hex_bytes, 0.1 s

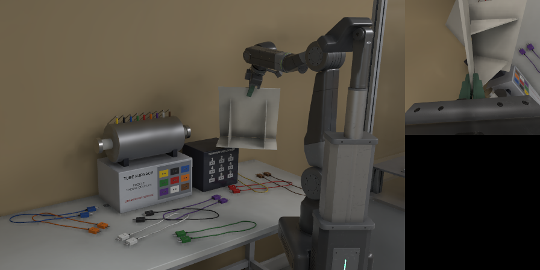R 212 317 1941, -20 84 50, -11 49 -87, 3. Base. Camera 781, 0 25 97, 100 -1 0

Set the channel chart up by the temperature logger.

7B07A98507B97506F1FFF800800800
